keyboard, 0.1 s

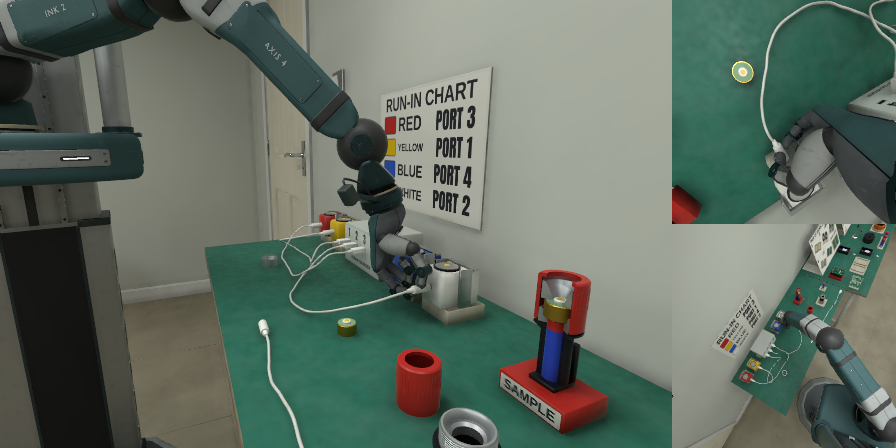R 128 214 519, 63 60 -49, -27 76 59, 2, tips 19 34 107, 19 56 107, 7 45 63. Base. Camera 1060, 0 21 98, 100 1 0

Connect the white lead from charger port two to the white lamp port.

> d2 r1 x1 thumb 0 2 -1 index 0 -2 -1
